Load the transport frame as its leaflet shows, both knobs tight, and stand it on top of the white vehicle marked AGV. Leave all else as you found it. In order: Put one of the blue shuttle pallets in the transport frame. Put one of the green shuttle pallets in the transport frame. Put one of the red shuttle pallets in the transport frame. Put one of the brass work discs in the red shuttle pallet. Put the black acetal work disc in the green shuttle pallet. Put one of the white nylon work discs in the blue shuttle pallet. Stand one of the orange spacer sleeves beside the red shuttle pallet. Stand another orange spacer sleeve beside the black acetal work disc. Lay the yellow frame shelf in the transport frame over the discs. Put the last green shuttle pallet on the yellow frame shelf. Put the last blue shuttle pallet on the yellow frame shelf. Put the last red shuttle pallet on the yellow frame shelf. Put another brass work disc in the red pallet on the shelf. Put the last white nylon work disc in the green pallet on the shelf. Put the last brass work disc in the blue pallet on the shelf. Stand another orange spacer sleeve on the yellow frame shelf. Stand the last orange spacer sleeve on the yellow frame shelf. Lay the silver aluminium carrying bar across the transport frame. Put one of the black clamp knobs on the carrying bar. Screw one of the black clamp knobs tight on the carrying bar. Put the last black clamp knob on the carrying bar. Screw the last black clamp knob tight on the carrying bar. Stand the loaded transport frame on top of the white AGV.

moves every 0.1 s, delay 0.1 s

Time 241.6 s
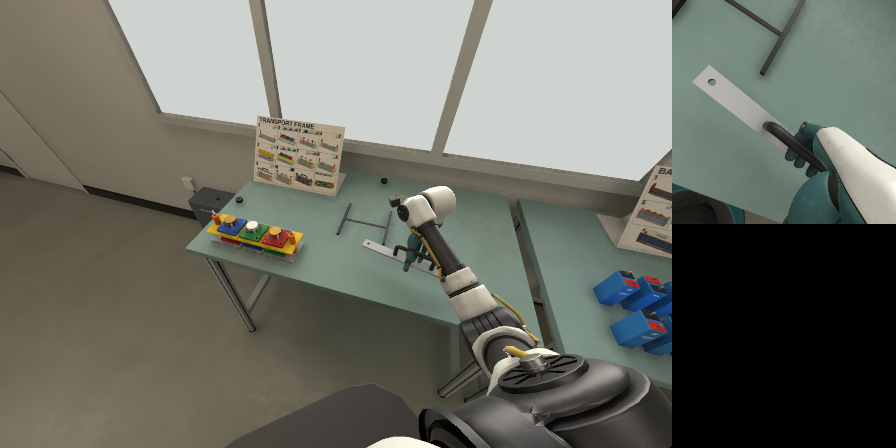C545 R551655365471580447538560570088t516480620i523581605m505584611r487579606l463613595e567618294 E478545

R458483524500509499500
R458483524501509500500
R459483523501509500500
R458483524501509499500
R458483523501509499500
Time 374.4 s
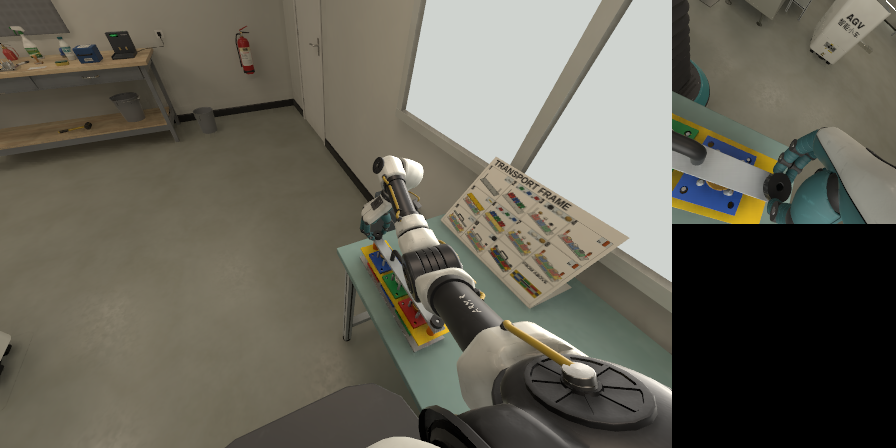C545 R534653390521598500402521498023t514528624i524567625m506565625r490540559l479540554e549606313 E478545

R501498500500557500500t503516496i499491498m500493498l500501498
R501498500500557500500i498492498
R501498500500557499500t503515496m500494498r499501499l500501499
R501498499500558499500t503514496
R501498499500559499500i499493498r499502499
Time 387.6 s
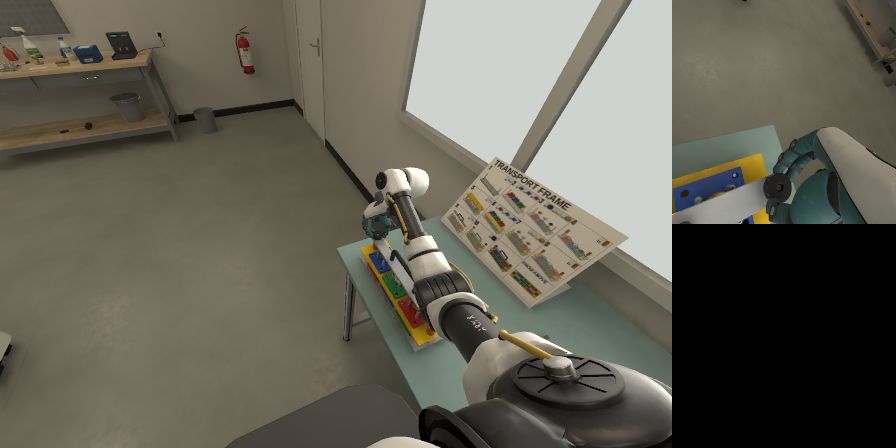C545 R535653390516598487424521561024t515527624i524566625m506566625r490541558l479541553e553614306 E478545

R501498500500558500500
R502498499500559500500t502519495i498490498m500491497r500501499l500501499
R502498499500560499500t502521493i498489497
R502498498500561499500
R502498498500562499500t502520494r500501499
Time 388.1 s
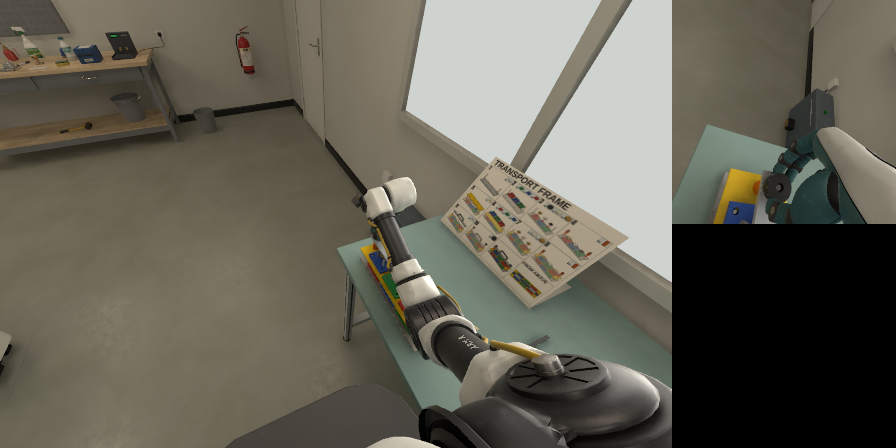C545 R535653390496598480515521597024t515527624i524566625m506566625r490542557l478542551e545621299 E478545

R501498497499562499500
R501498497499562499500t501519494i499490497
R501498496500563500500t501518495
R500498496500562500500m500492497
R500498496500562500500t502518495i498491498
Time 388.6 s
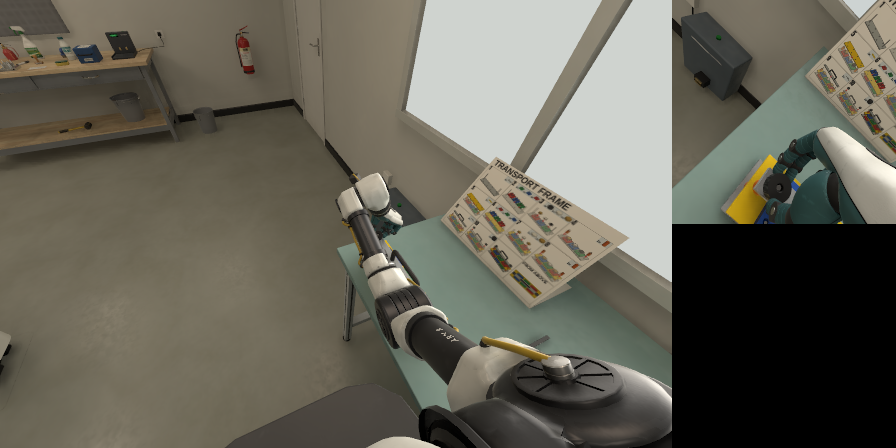C545 R535653389480598494593521530025t515527624i524566625m506566625r490543556l478542551e531615305 E478545

R499498496499561500500
R499498496499560500500
R498498496499553500500
R498498497500545499500
R499498497500528500500t502517495i499492497m500493497
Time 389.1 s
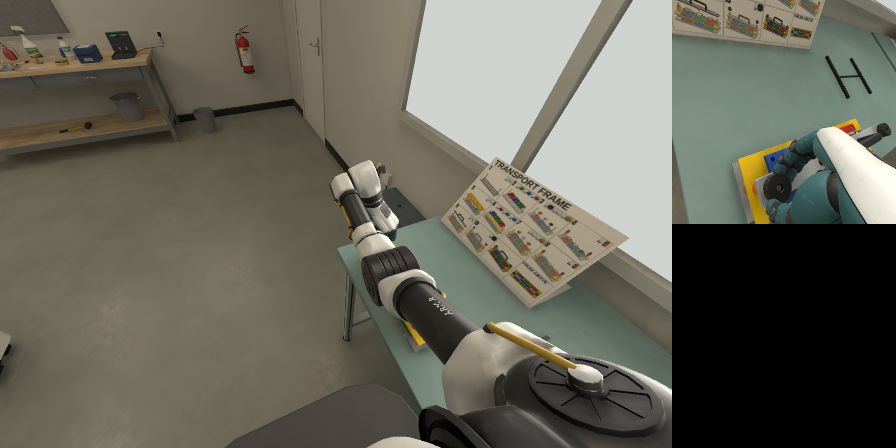C545 R535653389484598512578520440025t515527624i524566626m506566625r490543556l478542551e526599317 E478545

R499498497500513500500
Rt503517495
Rt504519495i498492498m499492498
Rt505522493i498490497m499490496
R499497498t503515496i499493498m499493498
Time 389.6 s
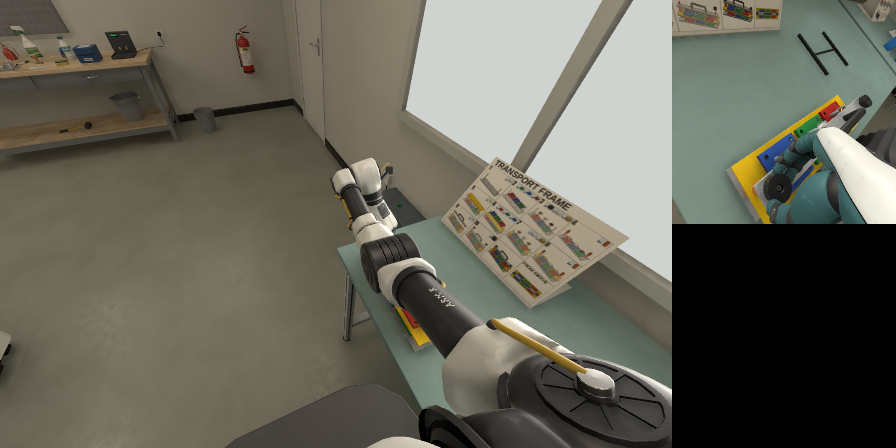C545 R535653389486598514570520432025t514527624i524566625m506566625r490543556l478542551e526597319 E478545

R499496498t500503499i500498499m500499499
R499495498501495500500t499498500i500502500m501502500
R500495498501485500500t499496500i500504500m501504500
R500496499500473501500t499496500i500504500m500504500
R501498500500461500500m500503500
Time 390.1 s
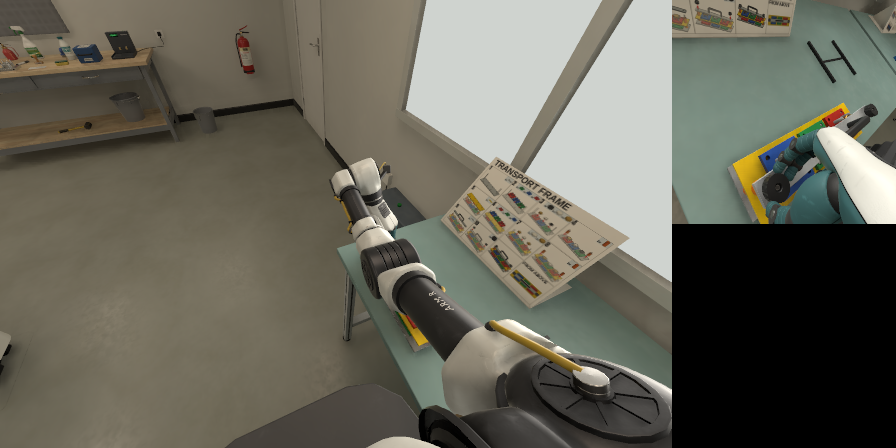C545 R535652389482598511582521447032t514523624i525570625m507570625r490543556l478542551e526601316 E478545

R501499501500454500500t501498500i500502500m500502500r500498503l500500502
R501499500500451500500i499502500m500501500r500498506l501498505
R500498501501450499500r500498506l501496505
R499498500501450498500r500500503l501498505
R498498500502450496500r500500502l500500503
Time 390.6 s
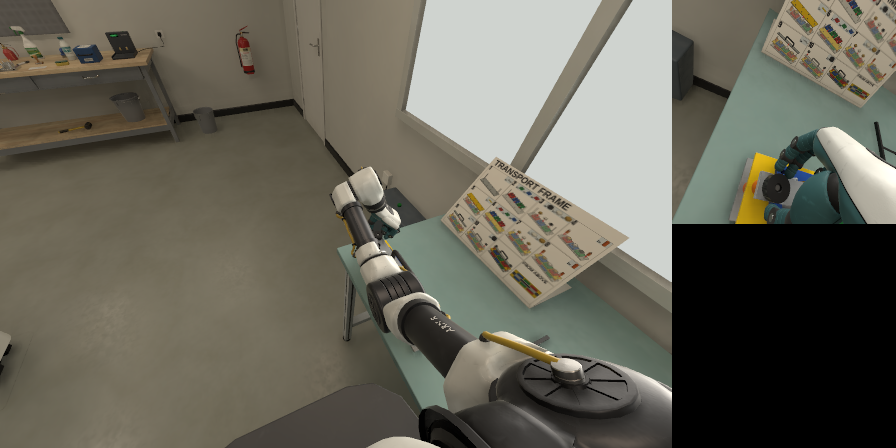C545 R535652389481598495594520527036t515521624i524572625m507572625r490540562l479539556e530614306 E478545

R498498499504451494500r500500502l500500503
R498499499506450493500
R498500498507451494500r500500502
R499501498508453495500r500500502
R499501497507459496500
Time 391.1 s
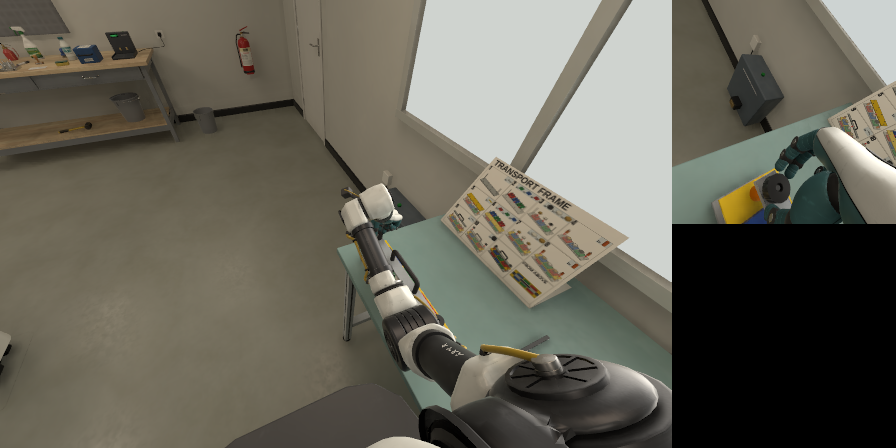C545 R535653389497600495542506591036t515521624i524572625m507572625r490540565l479539559e540625293 E478545

R499501498506469498500
R499501499504483500500
R499500499
hold
hold
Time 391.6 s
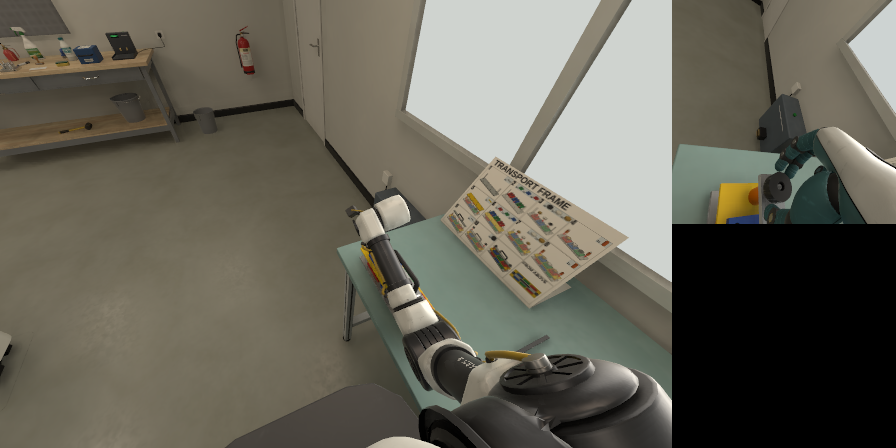C545 R535653389500600500514500599036t515521624i524572625m507572625r490540566l479539559e546627289 E478545

hold
hold
hold
R500499499
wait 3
R498499498
hold
R498498498
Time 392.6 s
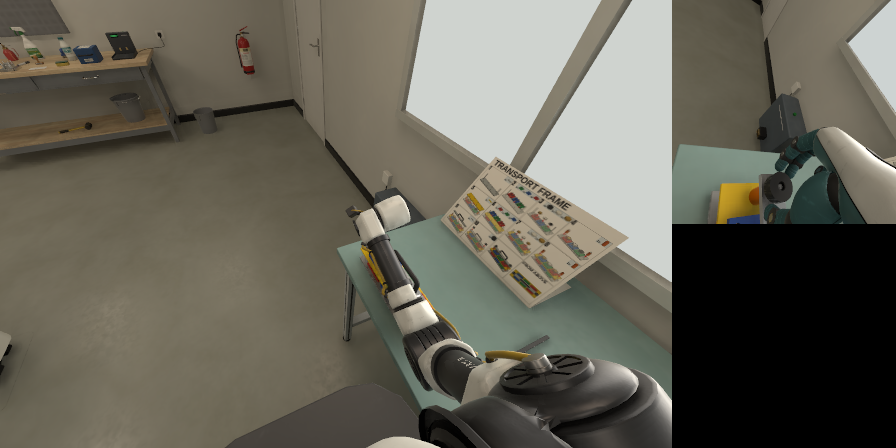C545 R535654389500600500514500599036t515521624i524572625m507572625r490540566l479539559e546627289 E478545

hold
R499498499
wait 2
Rt500512500i500489500m500488500
hold
Rt500508500i500492500m500496500
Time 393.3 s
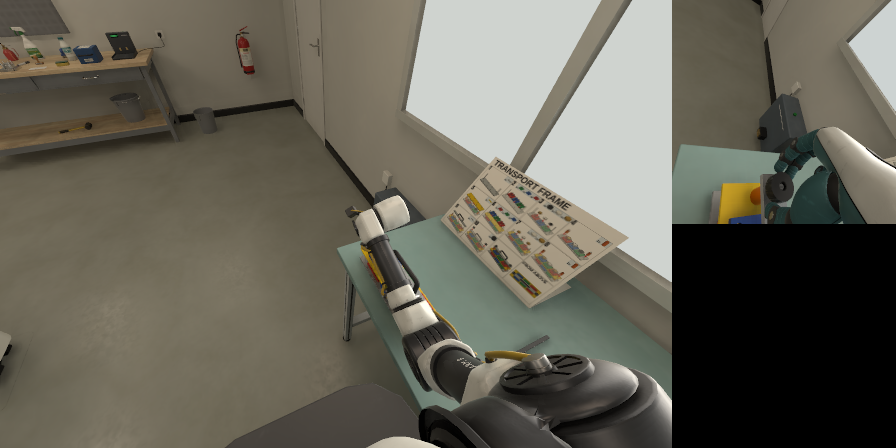C545 R535654389500600500514500599025t515527625i524567626m507567626r490540566l479539559e546627289 E478545

Rt501506498i499500499m499498498l500500499
Rt502519493i498495497m499493495r500500497l501500498
Rt503525490i498490496m499489494l501500497
R499498499500507500500r500500497
R499497499500519500500t503525491i498485496m500485495r500500497l501500497
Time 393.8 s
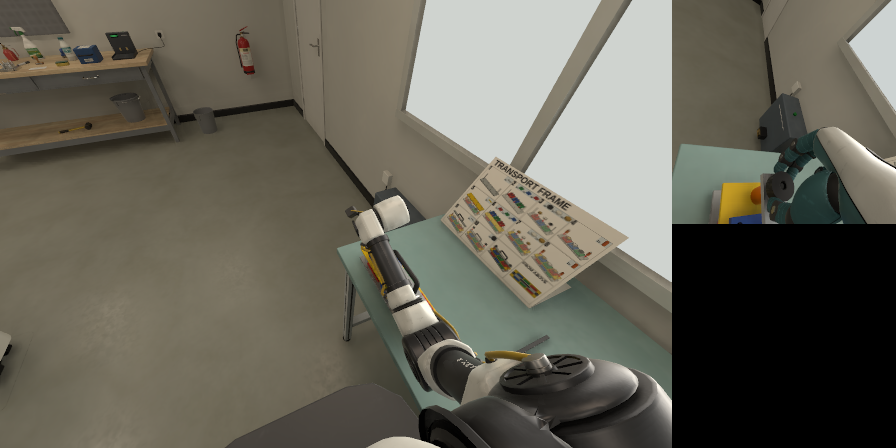C545 R535654389500600500517500599023t515529623i524567625m506567624r490540563l479539557e545627289 E478545

R499497499500529500500t503527490i498484496r500500497
R499497499500533499500t505529489i498484495m499484494l500500498
R500498499500534499500r500500497l500500498
R500498498500534500500t508529489l500500498
R500497498500535500500t508530488r500501497l500501498
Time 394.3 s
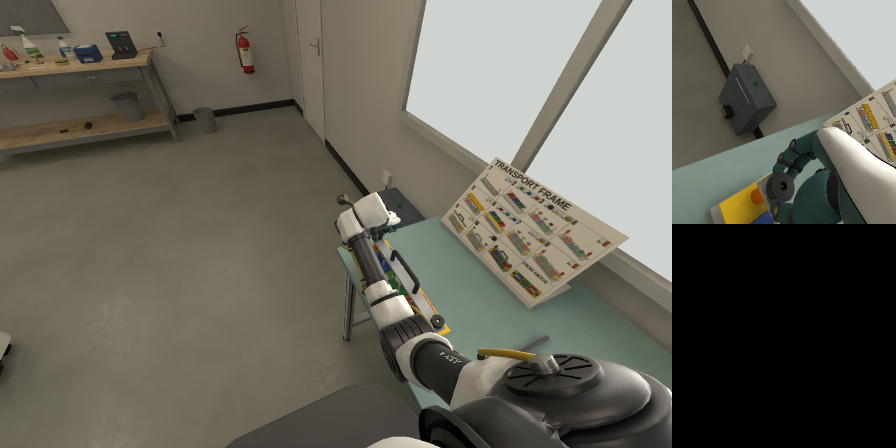C545 R535654389500600500566500575022t511529623i525566625m506566625r490540559l479539553e533624293 E478545

R500497498500535500500
R499497498499534499500
R500497498499534500500t509529488r499501499l500501499
R500497498500534500500
R500497497500534500500t512529488r499501499l500501499
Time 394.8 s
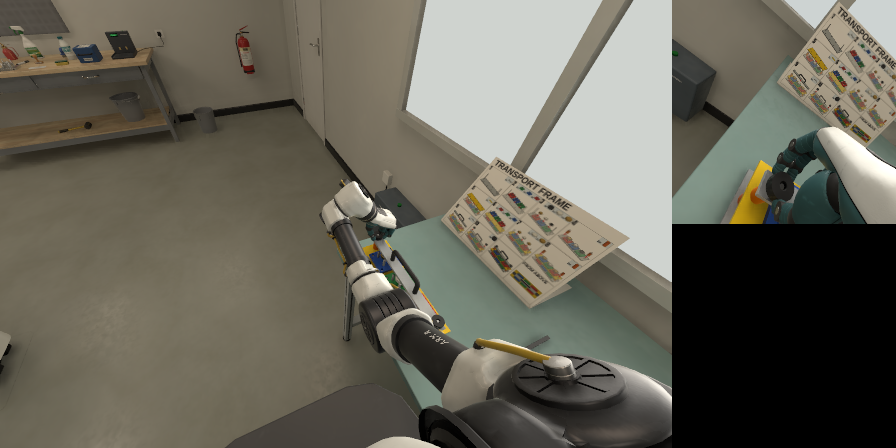C545 R535654389500600500597500525020t508530623i525564624m506566625r490541557l478541551e525615303 E478545

R499497497500534500500
R499497497500534500500t515529489r500502499
R499497497500527500500
R499497497500515500500t517529489i496486496
Rt518529488i495486495
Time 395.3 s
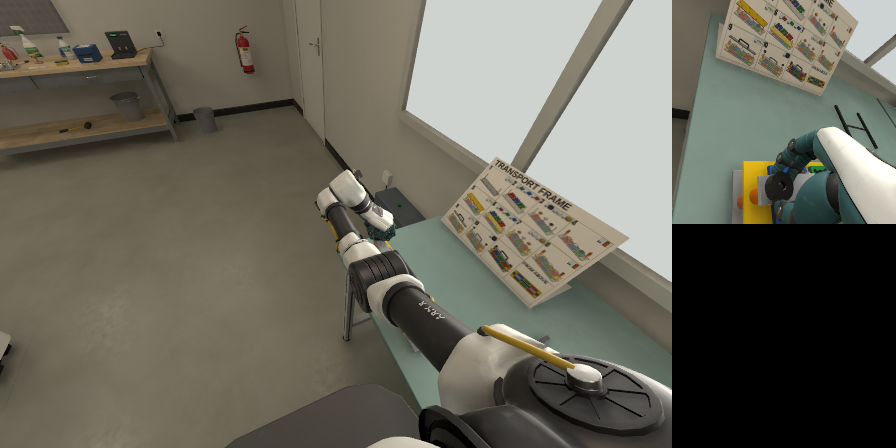C545 R535654389501600500598499479019t507531623i526565625m505565625r490543556l478541551e520602314 E478545

R500497498
Rt519529488i495484494
Rt513522493i497487496m501490496
R500495498t505508498i499496499m500497499
R500494499500498501500t500499500i500501500m500501500
R500494499500488500500t500497500i500503500m499503500
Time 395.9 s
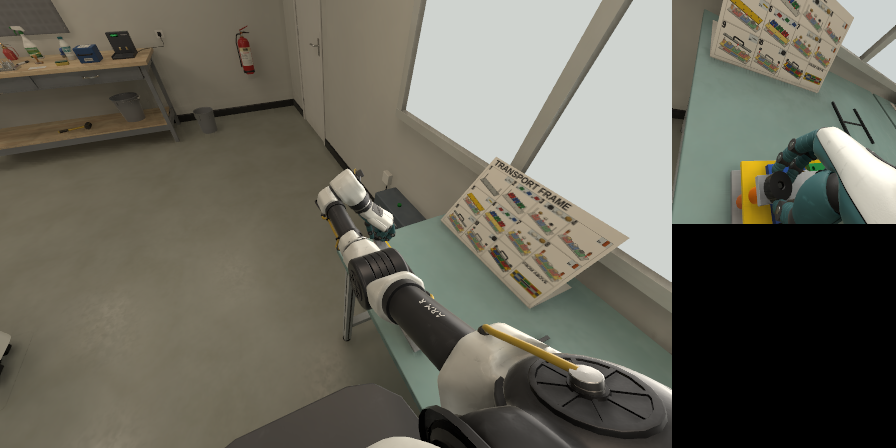C545 R535654389500600500598500479022t508529623i526566625m505565625r490543556l478541551e520602314 E478545

R500495499500475500500t500496500i500505500m500505500
R499498498500461500500t504492500i499507500m501508500r500498504l500500503
R499499498500452500500t506493501i499504500m501505500r500499504l500499503
R500499498500447500500t506496501i499501500m501502500r500498507l501498506
R501499499500447500500i499500500r500500504l500499504
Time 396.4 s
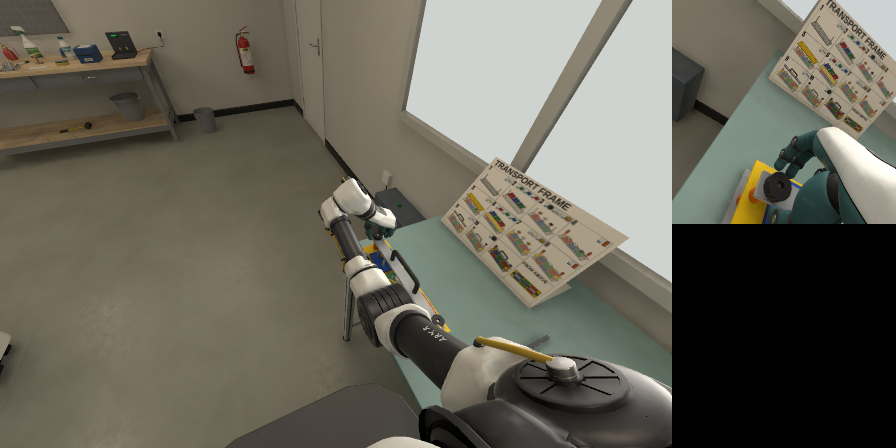C545 R535653389500600500589500546038t513520624i525573625m506573625r490542560l478540554e527619299 E478545

R500500499500455500500r500500504l500500503
R500501499501465500500r500500502l500500502
R499501499501479500500t501500500r500500502
hold
Rr500499501l501500501
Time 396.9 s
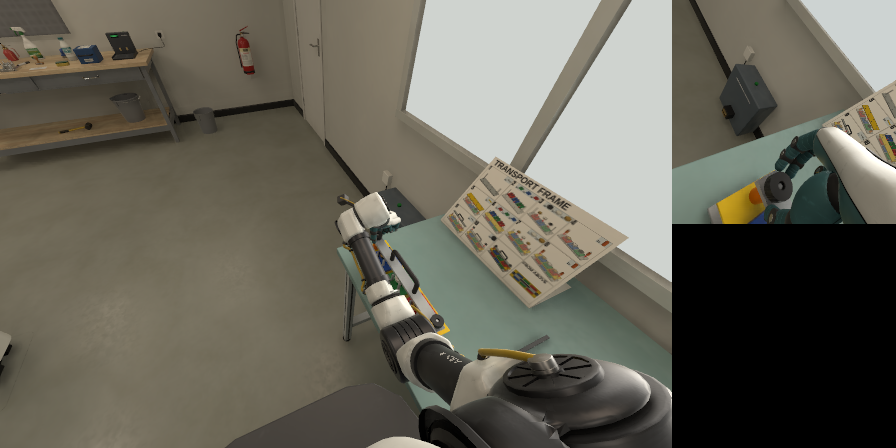C545 R535654389500600500554500584037t515521624i524573625m506572625r490541565l478540558e536625292 E478545

Rr500499501
hold
Rt500512500i500489500m500489500r500500501
hold
Rt500508500i500492500m500493500
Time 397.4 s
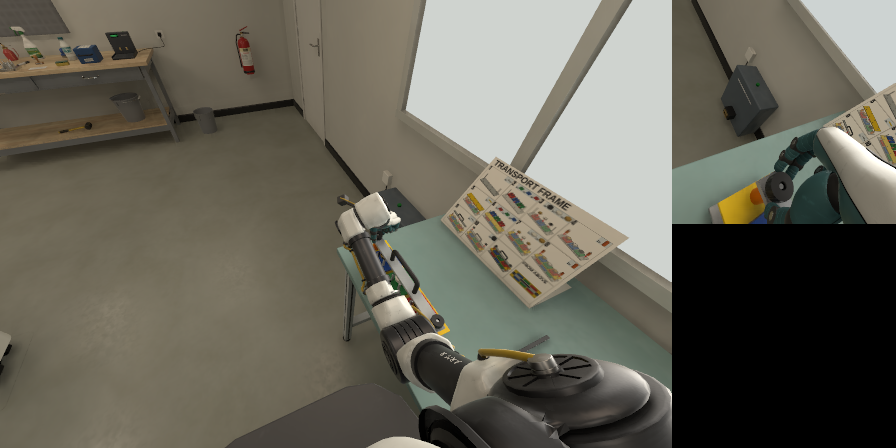C545 R535654389500600500555500584025t515527625i524567626m506566626r490540566l479540559e536625291 E478545

Rt501507498i499498499m500498498r500500499
Rt502520493i498493497m500493496r500500497l500500498
Rt503531487i498487495m500487493
R499498499500507500500i498486495r500500497l501500497
R500497499500521500500t504530488i498483495m499485494r500500497
R499497500500532500500l501501498
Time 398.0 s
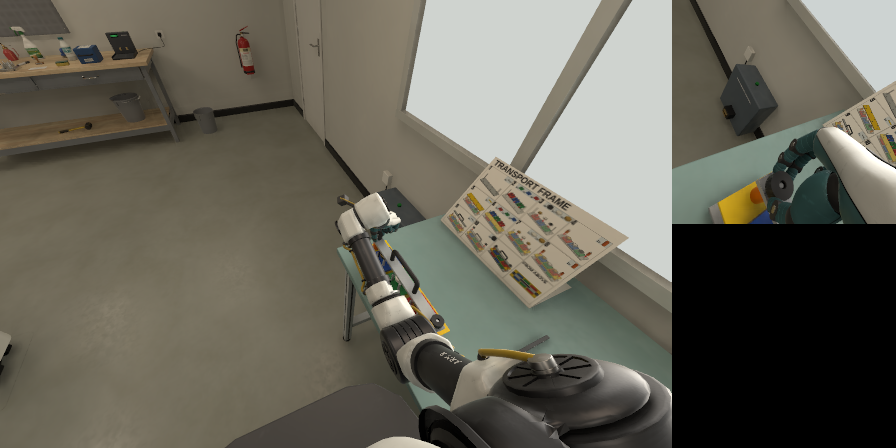C545 R535654389500600500560500580022t514529624i524566625m507566625r490540563l479540557e533624293 E478545

R500497499500537499500m499484494r500500497l500500498
R500497498500538499500t511531488i497486496l500500498
R500497497500539500500
R500497496499539500500t518530488i496489496m498482492r500501497l500501498
R501498495499539500500t521530489m498481492l500501498
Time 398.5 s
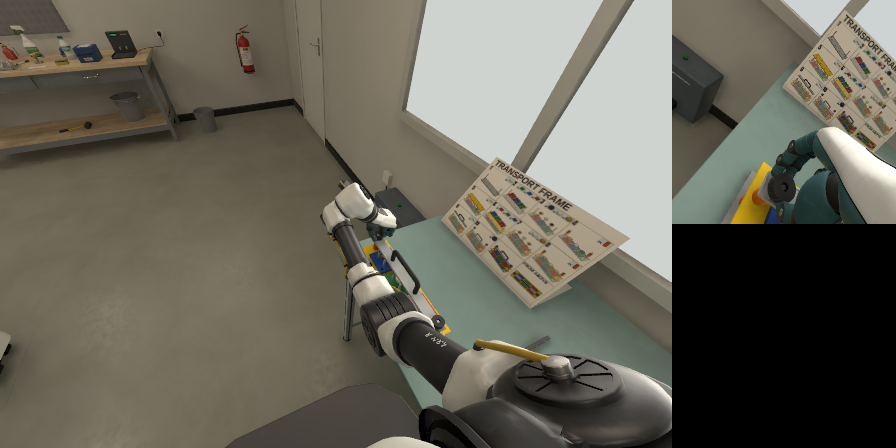C545 R535654390500600501596500528020t505530623i525561625m508569626r490540559l479540554e524614304 E478545

R501498493499530500500t520528490i497492497
R501498492499517500500
Rt521527489r499501499l500501499
Rt521528489m497479491
Rt522528489r500501499
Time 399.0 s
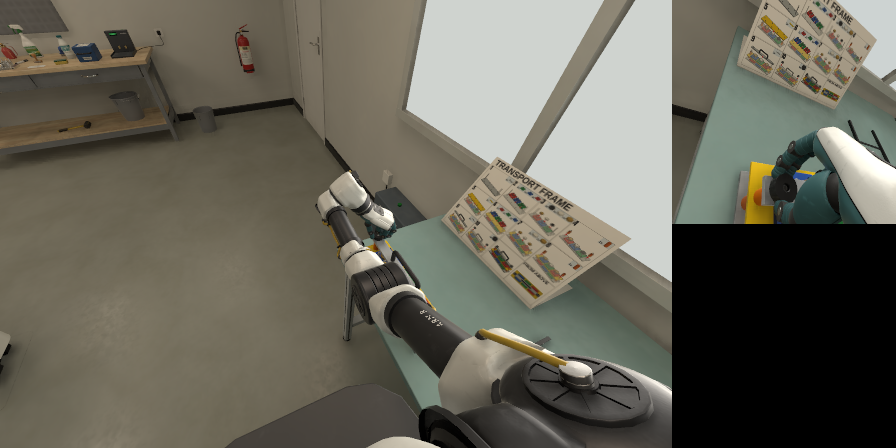C545 R535654389500600501600500496020t507530623i525561624m509569626r490542557l478541551e522607309 E478545

R500498493r500501499
hold
Rt512522493i498494498m497484494
Rt505508498i499498499m499494498
Rt499499500i500501500m500501500
Rt500497500i500503500m501503500
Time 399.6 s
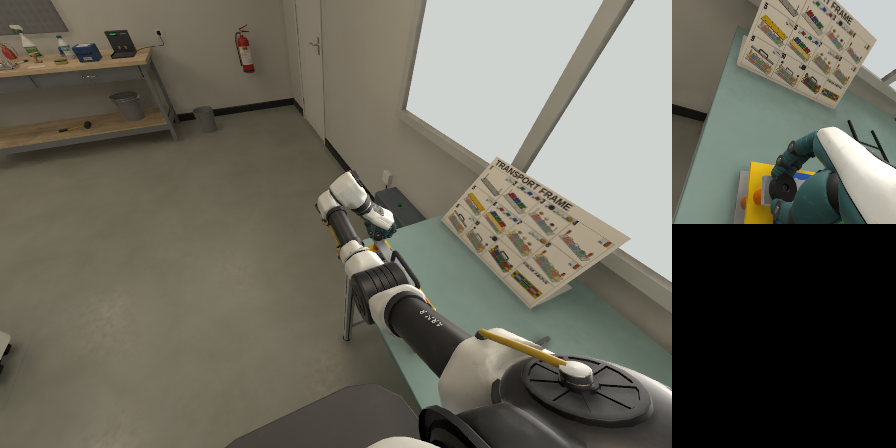C545 R535654389500600501600500496023t510529624i525562625m508570626r490543556l478542551e522607309 E478545

Rt500495500i500504500m501505500
Rt502489500i500511500m499509499r500500503l500498504
Rt504491500i499511500m498504499r500499504l500499503
Rt504495500i498509500m498501499r500498507l501498506
Ri498502500m499498500r500499504l500500503
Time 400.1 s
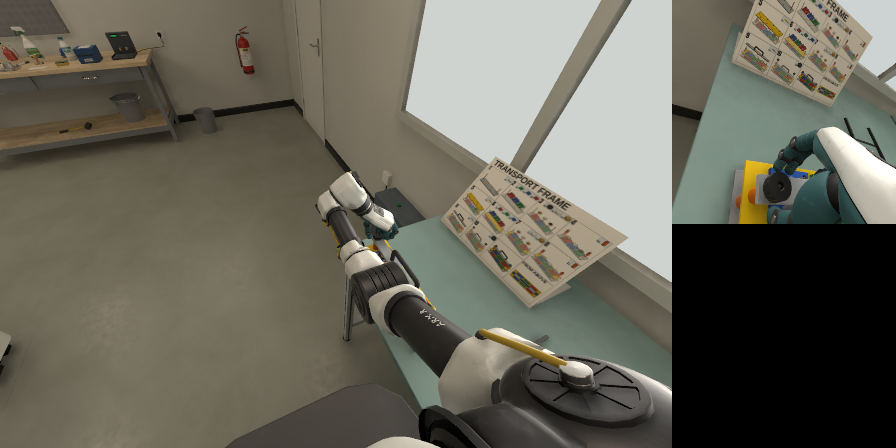C545 R535654389500600500600500495044t513518624i525575625m507577625r490542559l478540554e521607311 E478545

Rr500500504l500500503
R500497498r500500502l500500502
R500492498r500500502
R500487498r500500502
R499481499r500500502l501500501
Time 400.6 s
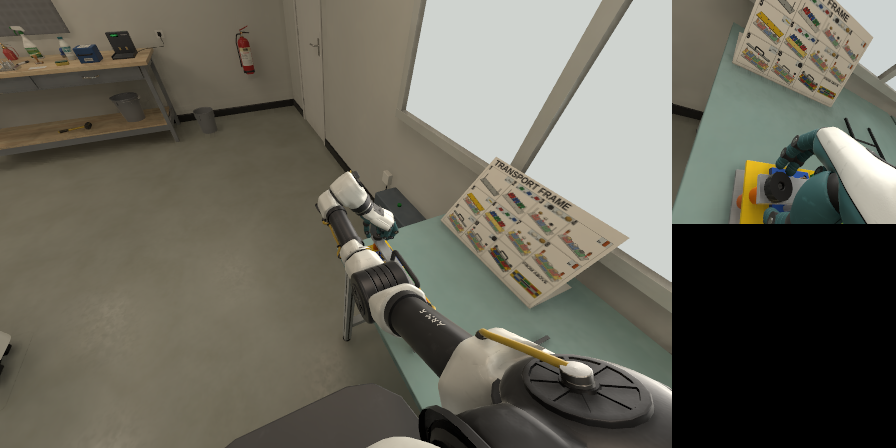C545 R535652389500600500600500495043t514518624i524575625m507576625r490541564l478540558e522607310 E478545

R499479499r500499501
R499485499r500499501l501499501
hold
hold
R500498499
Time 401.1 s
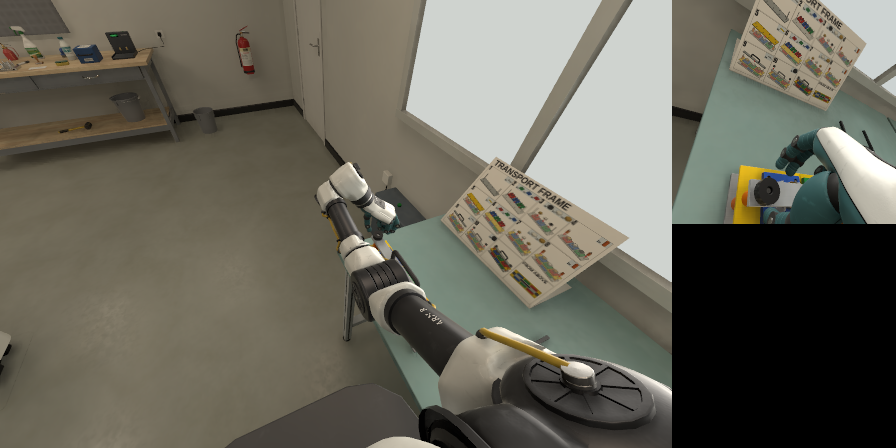C545 R535646389500600500600500495043t514518624i524575625m507576625r490540566l479539560e521606311 E478545

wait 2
Rt501501501
Rt516508501i501511500m500504501r500500501
Rt542528493i502533496m500521503r500498514l500499504
Rt552548477i503555482m499547498r497524546l496507529
Rt536563460i502550476m498561485r492575548l487540544
Rt504561455i501535476m498548480r493604513l478575525
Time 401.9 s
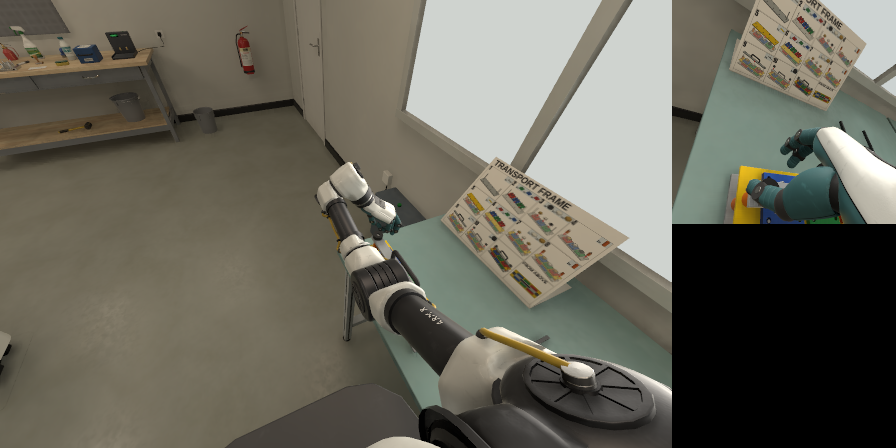C545 R535646389500600500600500495048t564552612i526619616m506610628r489547600l481541578e522606311 E478545

Rt487540470i500514487m499526484l481572500
Rt491517487i500506494m499513488r500530485l494541487
Rt496505497i499493505m500503497r500504497l500513491
Rt501499501i498471514m500483509r501489508l502503497
Rt501497503i497452511m500456514r502469512l504487506
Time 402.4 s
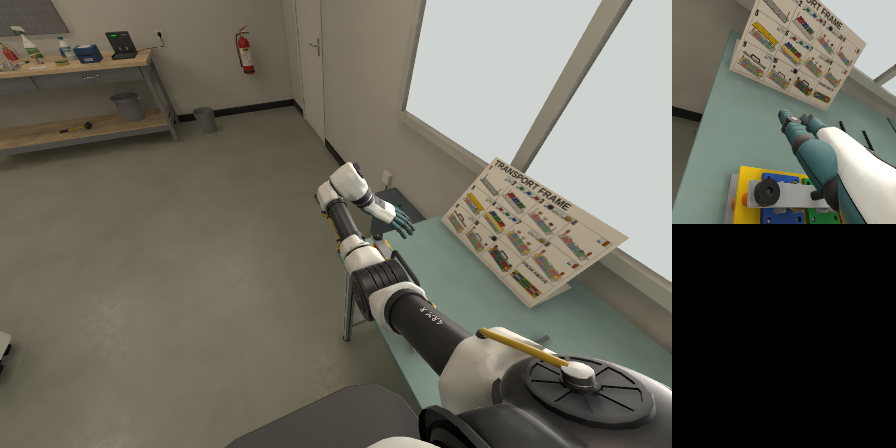C545 R535646389500600500600500495027t561601575i526637602m505648607r483638604l459617591e522606311 E478545

Rt504496503i498454499m500447504r503452506l507465508
Rt502496504i499470495m500457494r503454496l508457501
Rt502497502i499487496m500477493r502472493
Rt501498501i499494498m500491496l502487495
Rm500497499r500496498l501495497
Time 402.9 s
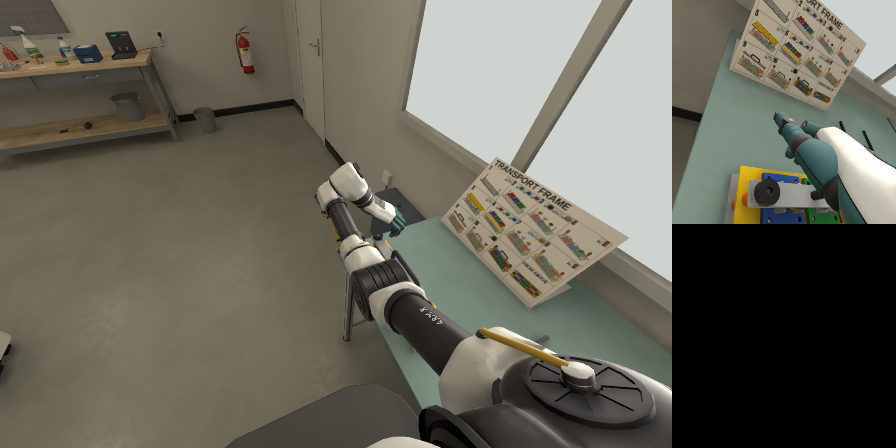C545 R535646389500600500600500495000t564596580i523583606m505586612r487581608l468573594e522606311 E478545

Rt504492505i500498499l499496503
Rt501493504l501496503
Rt504492504l503496502
Rt523475506l502504502
Rt524475505l499509501
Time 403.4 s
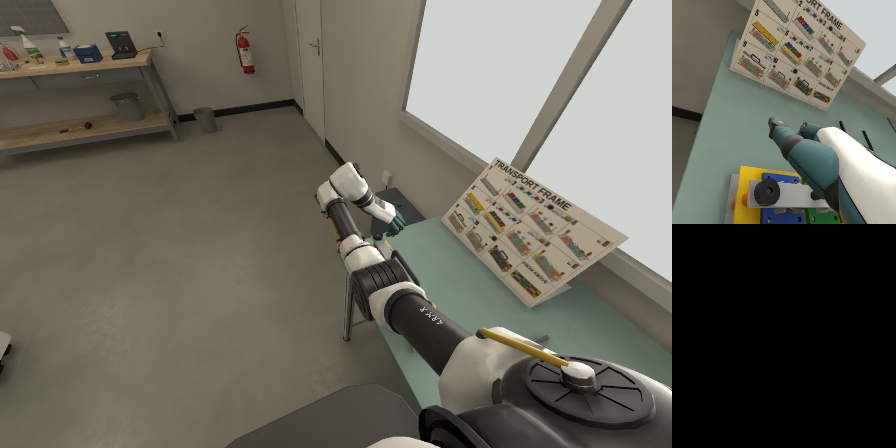C545 R535646389500600500600500495000t567588584i523580605m505584611r487579606l470567596e522606311 E478545

Rt521472505l498509501
Rt511471506l498510501
Rt507474506l499509500
Rt503474506l499507500
Rt500473505l499505501
